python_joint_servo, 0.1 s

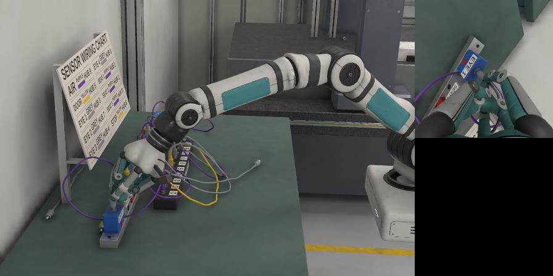R joints -28 43 62 -8 37 47, 803 365 102, 59 21 -78, 80 -31 52, 22, tips 0 23 109, 10 -1 144, -16 -18 82, -4 8 144, -24 -7 147. Torso joints 510. Base. Camera 475 1664 738, 9 -93 -35, -100 -10 2
arm.servo_j([-0.481, 0.743, 1.076, -0.142, 0.650, 0.815])
arm.gripper.move(0.022)
arm.move_thumb(0.000, 0.023, 0.109)
arm.move_index(0.010, -0.001, 0.144)
arm.move_middle(-0.016, -0.018, 0.082)
arm.move_ring(-0.004, 0.008, 0.144)
arm.move_little(-0.024, -0.007, 0.147)
torso.move(0.510)
base.move(0.000, 0.000, 0.000)

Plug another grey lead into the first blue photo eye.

arm.servo_j([-0.480, 0.748, 1.070, -0.139, 0.655, 0.811])
arm.gripper.move(0.020)
arm.move_thumb(0.000, 0.028, 0.100)
arm.move_index(0.004, 0.003, 0.140)
arm.move_middle(-0.013, -0.017, 0.093)
arm.move_ring(0.003, 0.004, 0.140)
